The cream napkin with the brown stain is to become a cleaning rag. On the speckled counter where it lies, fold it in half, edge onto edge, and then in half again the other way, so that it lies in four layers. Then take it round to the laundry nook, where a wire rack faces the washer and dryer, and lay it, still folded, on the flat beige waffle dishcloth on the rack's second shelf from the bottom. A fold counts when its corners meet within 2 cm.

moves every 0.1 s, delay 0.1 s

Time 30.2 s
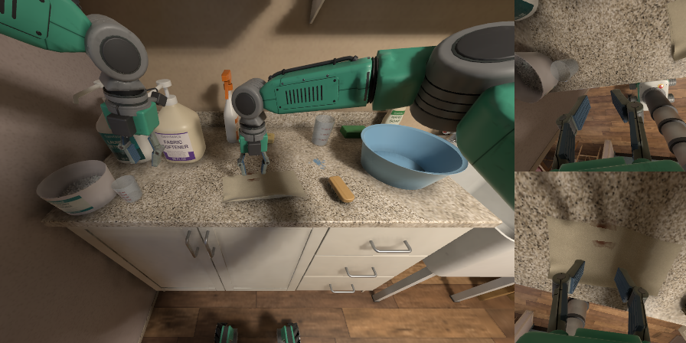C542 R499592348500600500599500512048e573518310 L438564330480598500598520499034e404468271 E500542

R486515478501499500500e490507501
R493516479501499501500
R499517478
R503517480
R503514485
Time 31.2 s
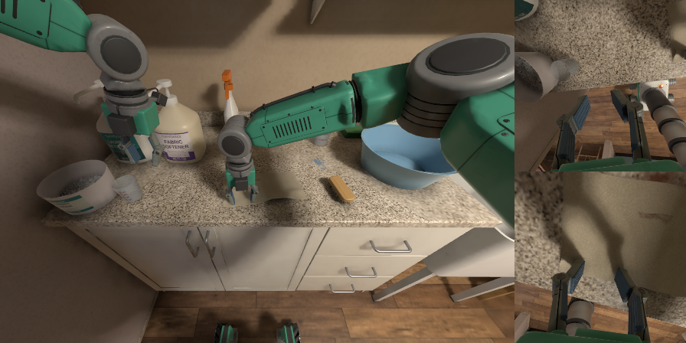C542 R493605333500600501599500514048e570520311 L438564330480598500598520499034e405468271 E500542

R510482510e508497500
R521491510e516503502
R533497511
R541498511
R537497509
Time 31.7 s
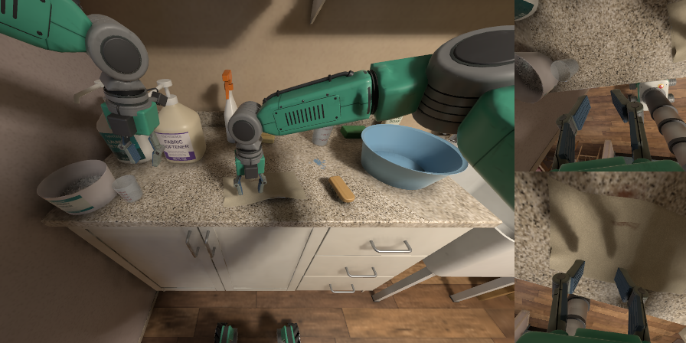C542 R501599338500600500599500514048e578518311 L438564330480598500598520499034e405468271 E500542

R528499505
R516507495e512505500
R507514486e505509502
R503514484
R502509489
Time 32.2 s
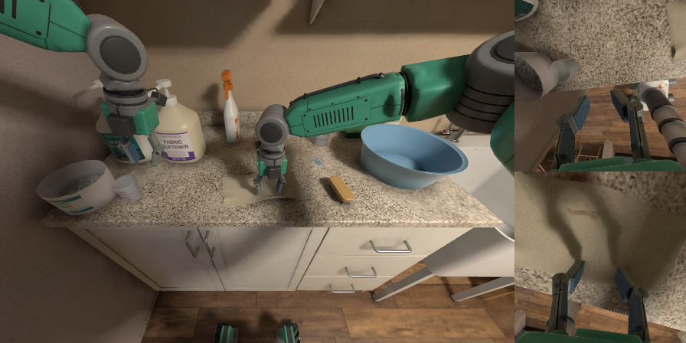C542 R513603338499600500599500514048e588518310 L438564330480598500598520499034e404468271 E500542

R501505494
R501499498
R500490502
R498480509499500500523
R491481520
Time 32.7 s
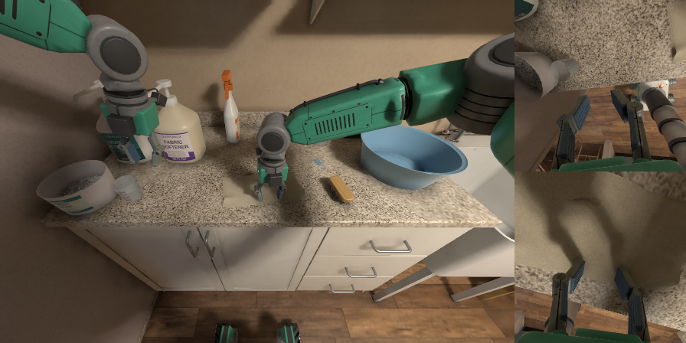C542 R513604336500600501599500514048e588518310 L438564330480598500598520499034e404469271 E500542

R486490528e480511505
R489503525
R496512516
R500513507501500500500
R501510501
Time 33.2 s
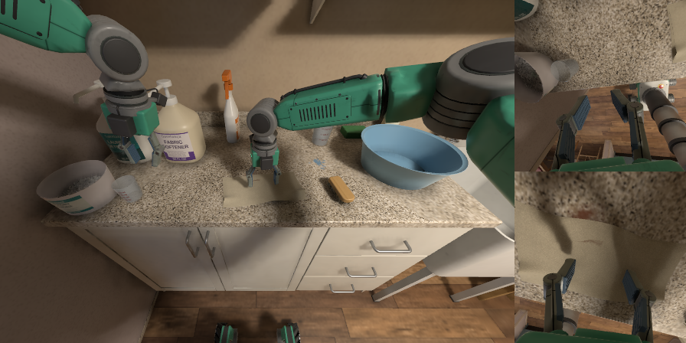C542 R509602348500600499599500514071e581522311 L438565330480598500598520499034e404469271 E500542

R501507499
R501505499
R501502499
hold
hold
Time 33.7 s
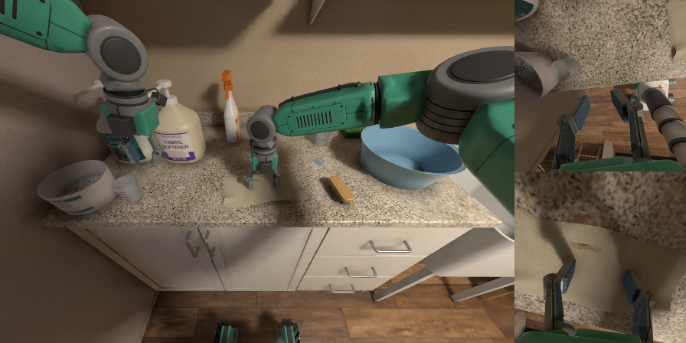C542 R509606349500600500599500514071e580524312 L438564330480598500598520499034e404469271 E500542

R501502499500500500490
R501502499500500500490
R501501499500500500490
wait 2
R502502498500500500490
R502502498500500500490
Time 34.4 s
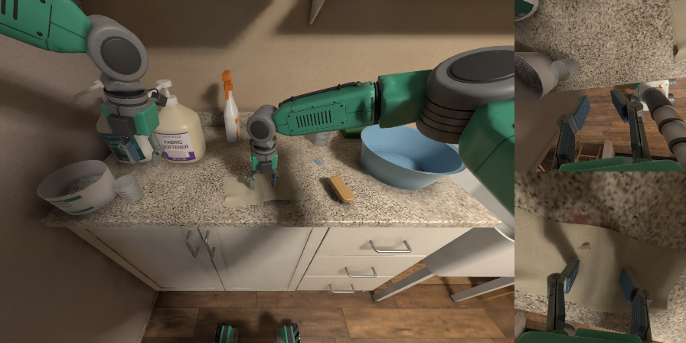C542 R508606349500600500599500514061e580523312 L438564330480598500598520499034e404469271 E500542

R501502498500500500490
hold
R502503499500500500490
R502503499500500500490
R502503499500500500490
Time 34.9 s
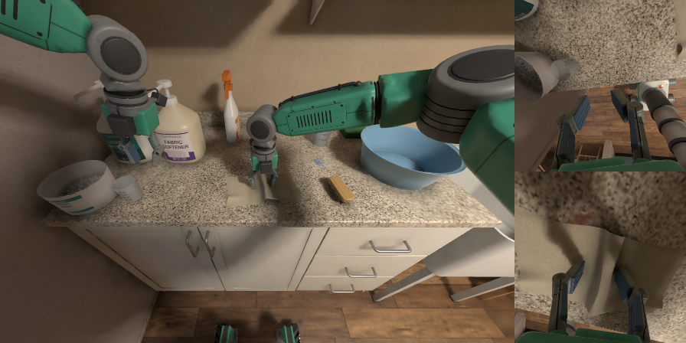C542 R508605349500600501599500514042e580523312 L438564330480598500598520499034e404469271 E500542

R501503499500500500490
R501503498500500500490
R502503498500500500490
R502503499499500500490
R502503499499500500490
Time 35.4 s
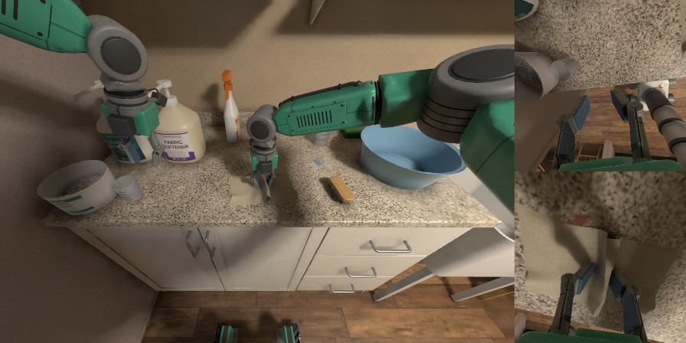C542 R509605349500600501599500514023e580523312 L438564330480598500598520499034e404469271 E500542

R501503498500500500493
R501503498500500500493
hold
hold
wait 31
R501491499
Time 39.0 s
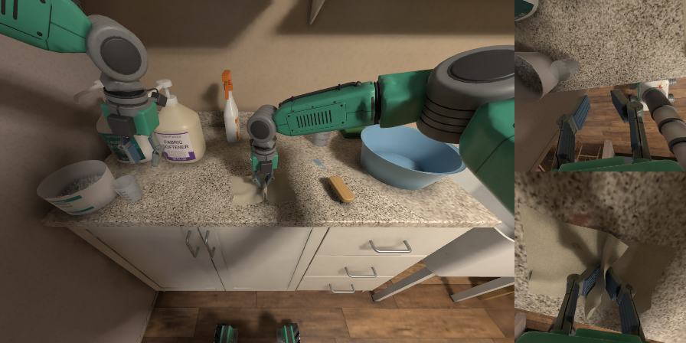C542 R509606349500600500599500514004e580523312 L438564330480598500598520499034e404469271 E500542

R501479499
R501470499e503489497
R501469498e503490497
R503467498e503488497
R503465499e503486496
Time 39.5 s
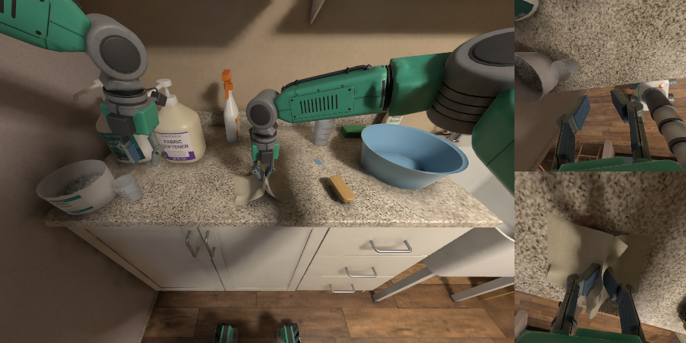C542 R509595348500600500599500514004e582518310 L438564330480598500598520499034e404468271 E500542

R505467500e503485495
R508470499e505489496
R517473500500502503500
R527479500499505507500
R537484501499506511500
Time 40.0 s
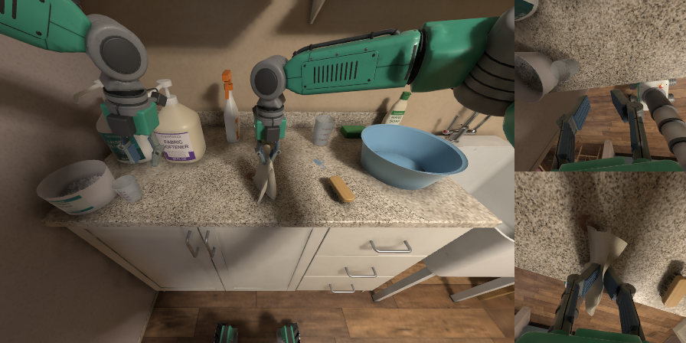C542 R513579349498600500599502513004e587510307 L438564330480598500598520499034e405468271 E500542

R544489501499505514500
R546494501499503515500e559516485
R545500501498501516500e556525484
R544506502498500517500e553529481
R543509502499500517500e548530479
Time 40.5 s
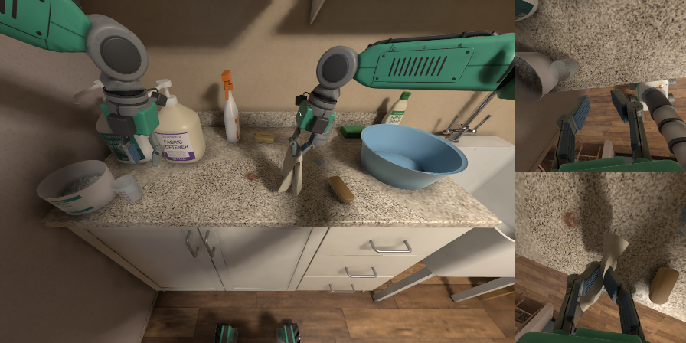C542 R534574350473596499596527505004e617515299 L438564330480598500598520499034e404468271 E500542

R527505500499500511500
R509501499
hold
hold
hold
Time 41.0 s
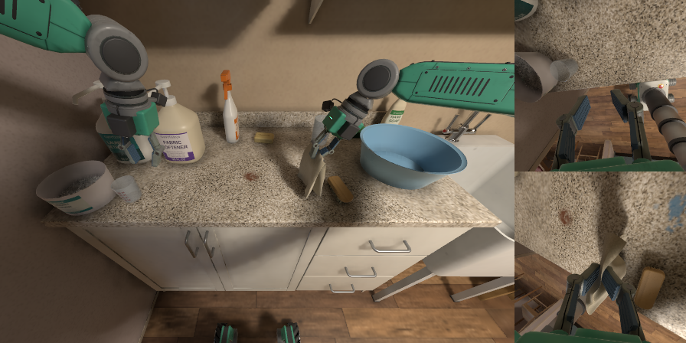C542 R546577351457590498590543505004e630523293 L438564330479598500598521499034e403469271 E500542

hold
R499498498
R497498498
hold
hold
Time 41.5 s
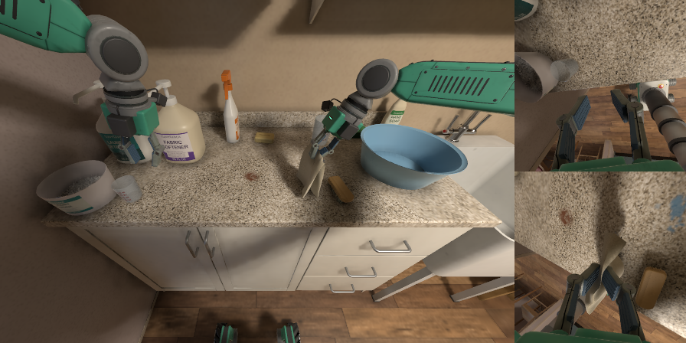C542 R546577350458591498590542505004e630523293 L438564330479598500598521499034e404469271 E500542

hold
hold
hold
hold
hold
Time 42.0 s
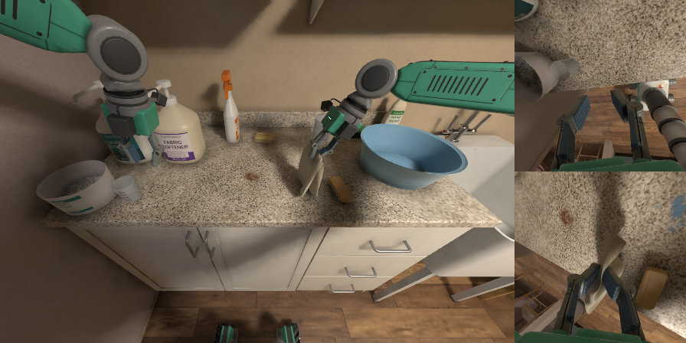C542 R545577350458591498590542505004e630523293 L438564330479598500598521499034e404469271 E500542

hold
hold
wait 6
R488498498504502500500
R476497497507503500500
R474499496506503500500
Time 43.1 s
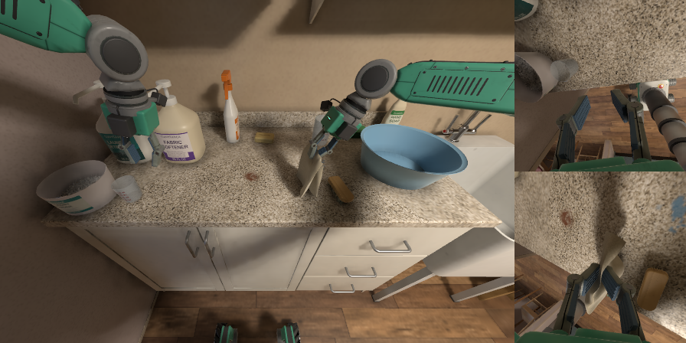C542 R543577350458591500590542505004e629522293 L438564330479598500598521499034e403469271 E500542

R479502497504502501500
R481505498503501501500
R481507498
R478507497501500499500e484504511
R475505497
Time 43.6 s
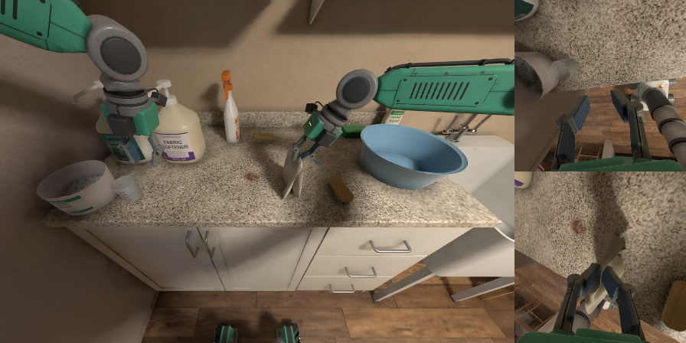C542 R532580349457590508590542505004e624520297 L438564330479598500598521499034e404469271 E500542

R473504497500500498500
R472505497500500497500
R473506497500500496500
R474507498500500495500
R476507498499500493500e467501513
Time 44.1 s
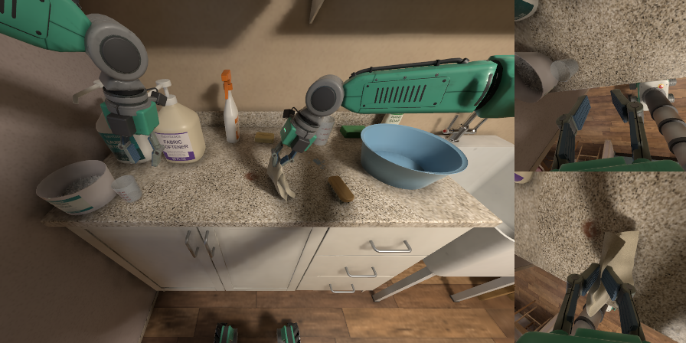C542 R517583348462592508592538505004e611518303 L438564330479598500598521499034e404468271 E500542

R478509497498499492500
R479511498498499491500
R480512498499499489500
R481512498499500487500
R482512498499500486500
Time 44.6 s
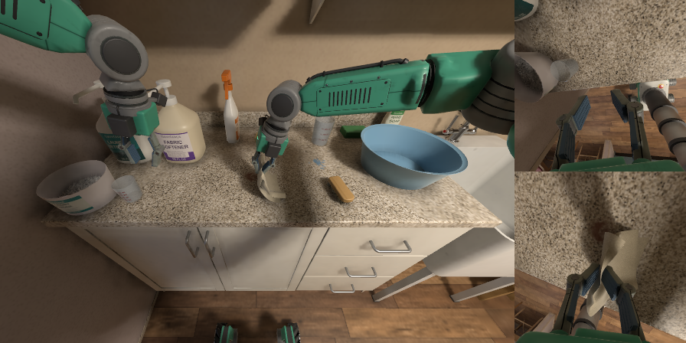C542 R505590348477597504597522505004e592518309 L438564330479598500598521499034e404469271 E500542

R484513498499500486500
R486513498499500485500
R488512498499500485500
R489510498499500486500
R491508498500500487500e461513497
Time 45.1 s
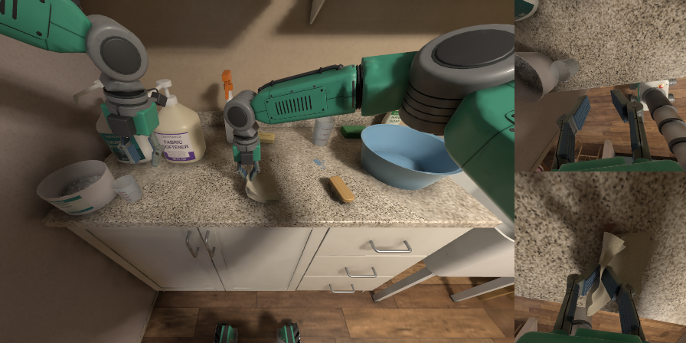C542 R497597348504600501600495505004e567519310 L438564330480598500598520499034e404468271 E500542

R493506498501500488500
R495504498501500489500
R496503498501500491500
R498501498501500495500
hold
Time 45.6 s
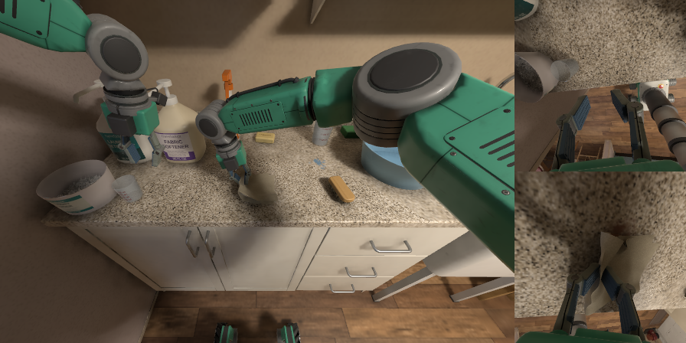C542 R492601347526597501596474505004e550523308 L438564330480598500598520499034e405468271 E500542

hold
hold
hold
hold
R503499499
hold
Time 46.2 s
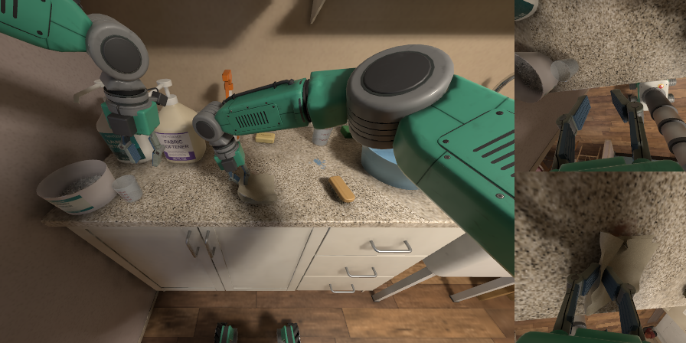C542 R492601347527596502596473505004e549523308 L439564330480598500598520499034e405468271 E500542

hold
R501499499
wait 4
R501498498500500500537
hold
R501498499
R501498499
hold
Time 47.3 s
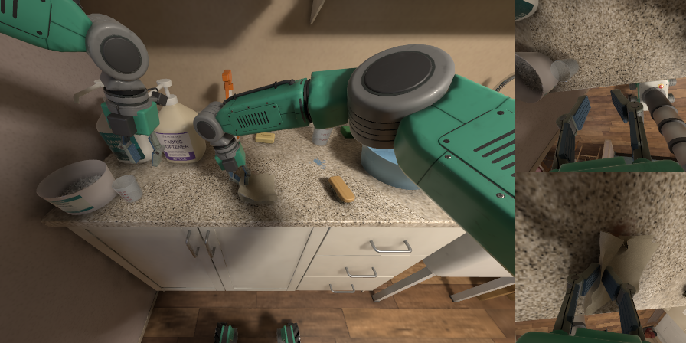C542 R493601347527596501596473505005e550523308 L439564330480598500598520499034e405468271 E500542

hold
hold
R501498499
R501497499
R500495499
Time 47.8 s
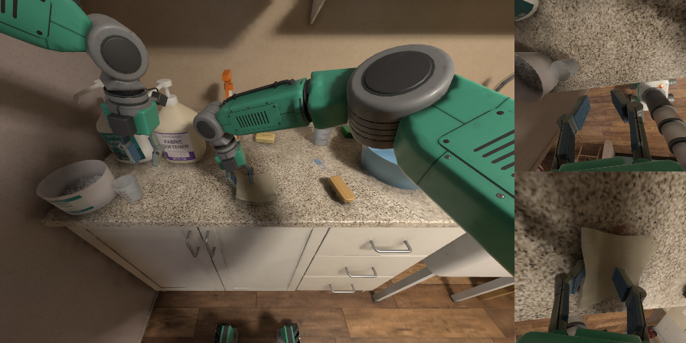C542 R493601348527596501596473505041e550523308 L439564330480598500598520499034e405468271 E500542

R500493498500500501500
R500493498500500503500
R500493499500500503508
R500493499500500503500
R499493499501500503500
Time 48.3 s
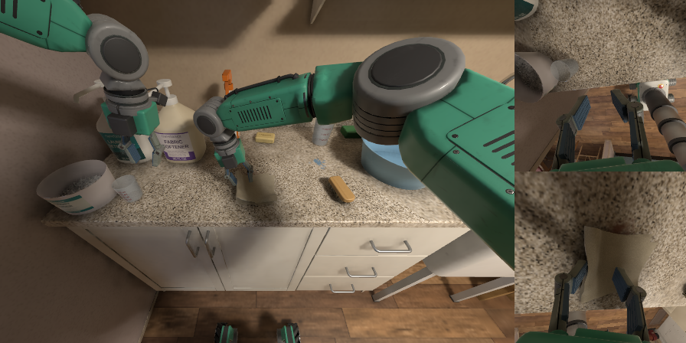C542 R492599347524597501597476505041e551521308 L439564330480598500598520499034e405468271 E500542

R499493499502500503500
R500493498503499503500
R500494498504499503500
R499494498505499503500
R499494498507500503500
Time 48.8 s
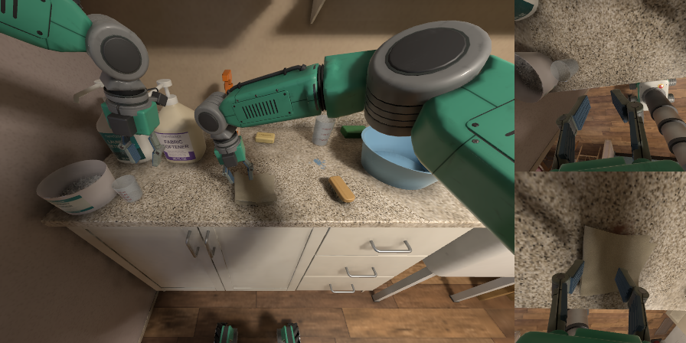C542 R491596347519598507598481505049e554518308 L439564330480598500598520499034e405468271 E500542

R500494498508500504500e509493500
R500494498508499504500e507493500
R499494498509499504500e506492499
R499495497510499504500
R499494497511499504500
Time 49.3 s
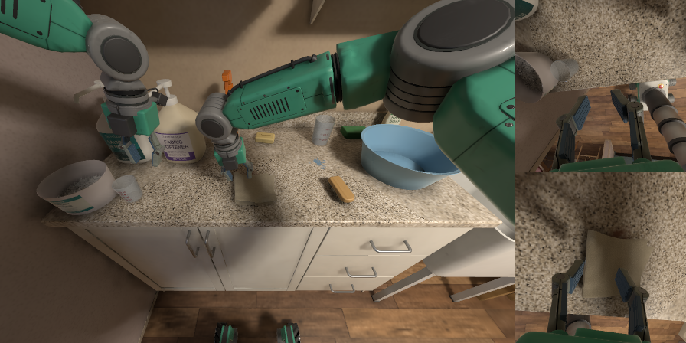C542 R490594347512597522599487504049e558512307 L438564330480598500598520499034e405468271 E500542

R499494498512499504500
R500494498513498504500
R500495498513498504500
R499495498514499504500e498490495
R499495497515499504500
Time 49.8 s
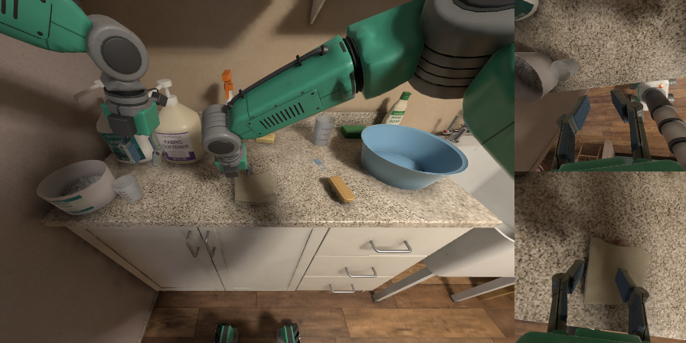C542 R489591346504589545600493504049e560504304 L438564330480598500598520499034e405468271 E500542

R499495497516499504500
R499495497517499505500
R499495497516498505500
R500496497510499503500
hold
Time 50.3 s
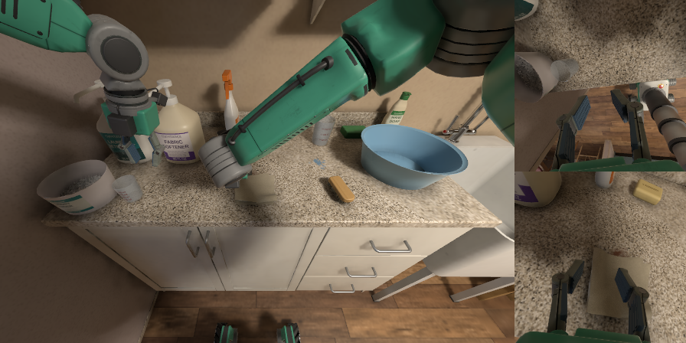C542 R488590345496573568600500506049e557497300 L438564330480598500598520499034e405468271 E500542

R501499499501500500500
hold
hold
R505498499497506502521e504505504
R509498499495512505500e507506505
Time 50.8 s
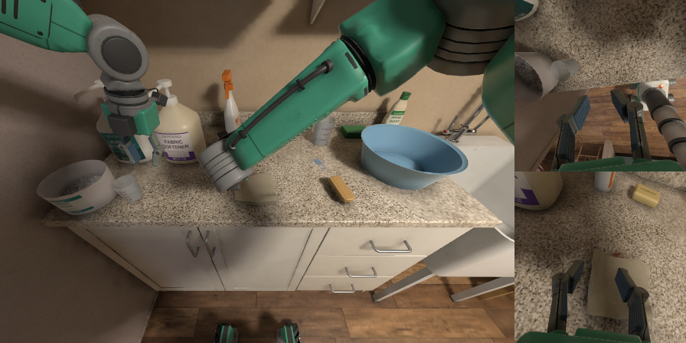C542 R488590345497572569600500504049e556497300 L438564330480598500598520499034e405469271 E500542

R511498499494514505500e507506505
R511498499494514505500
R511498499494514505500
R512498499494514506500
R512498499494514506500
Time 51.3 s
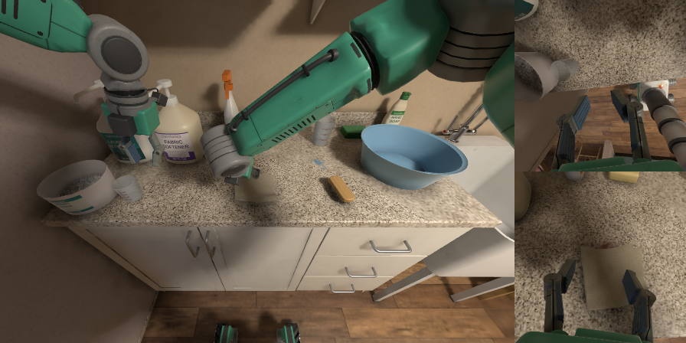C542 R494589345506580560597509478070e560499301 L438564330480598500598520499034e405468271 E500542

R512499499494514505500
R511499499494514505500
R511498500494514505500e510508506
R511498500494514505500
R512499500494514505500
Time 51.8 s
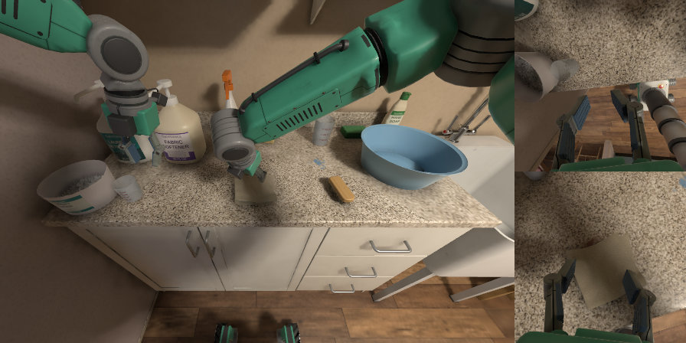C542 R499589345512587548586514452070e565500303 L438564330480598500598520499034e405469271 E500542

R512499499494514505500
R512499499494514505510
R513499500494514505500
R514499500494514506500e514509505
R515500500494514506500e516510505
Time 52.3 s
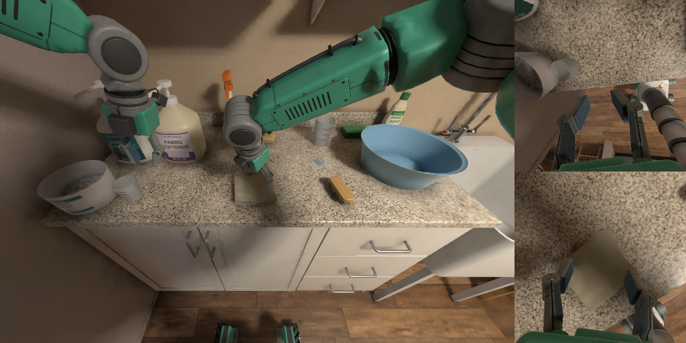C542 R505590346515593534569515429080e570502305 L438565330480598500598520499034e405469271 E500542

R516502500493515506500
R517502500493515505500
R517502500494515505500
R516503500494515505500
R515504501494514505500
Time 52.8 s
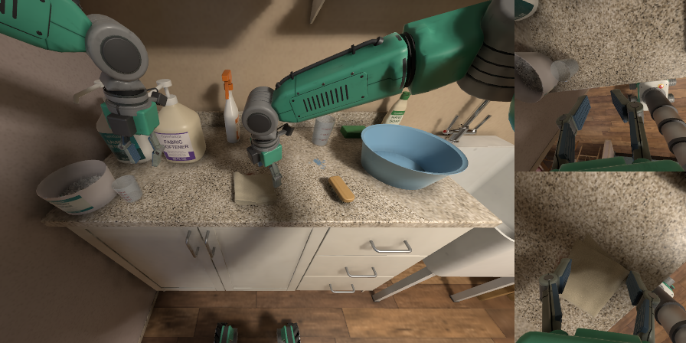C542 R514591346512598519544512411080e579505306 L438564330480598500598520499034e404468271 E500542

R513505501494513505500e514513504
R511505500494513505500e514514504
R508505499495512505500
R505505499496511504500
R503507498496510504500
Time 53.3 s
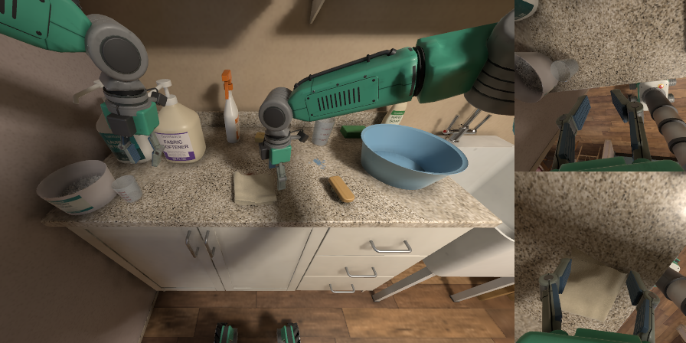C542 R519594347506600506521505402080e587510307 L438564330480598500598520499034e404468271 E500542

R501510498496509504500
R501513499496508503500
R501513499497507502500
R501508499
R501501498500501501500
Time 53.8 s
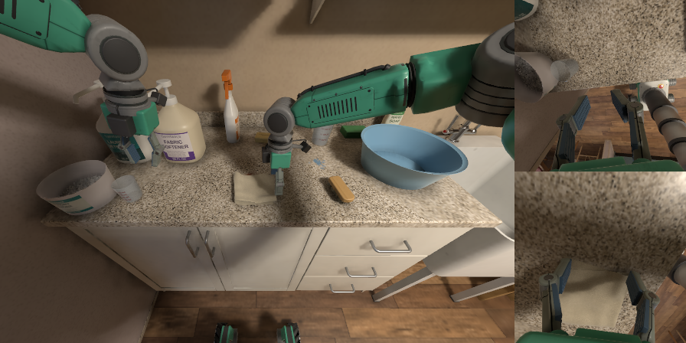C542 R519601346501600498506498400080e588515309 L438564330480598500598520499034e404468271 E500542

R500498498
hold
hold
hold
R501502499
R501506499
